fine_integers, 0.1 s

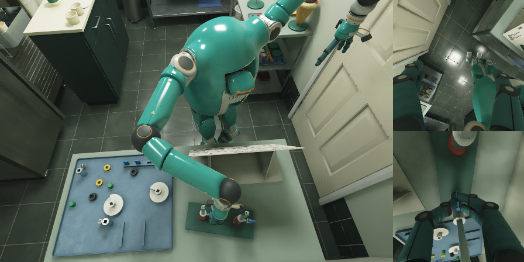R 503 -411 121, 1 -16 -99, 80 -59 11, 1, tips 0 -10 145, 12 7 146, -12 9 146. L 300 321 360, 0 0 -100, 0 -100 0, 126, tips 0 75 145, 12 -74 147, -12 -74 147. Base. Camera 584 -516 939, -44 26 -86, 55 83 -3
50343,-41076,12088,26765,13312,-960,64,0,-969,14482,1151,660,14647,-1152,949,14592,29992,32082,36016,31402,-42,54,12610,0,7510,14546,1152,-7406,14654,-1151,-7406,14654,0,0,0

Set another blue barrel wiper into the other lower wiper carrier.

50313,-41171,11988,26767,13316,-960,538,0,-1269,14482,1152,960,14647,-1152,1249,14592,30001,32071,36011,31405,-41,49,12610,0,7513,14545,1152,-7408,14653,-1151,-7408,14653,-9,-10,1
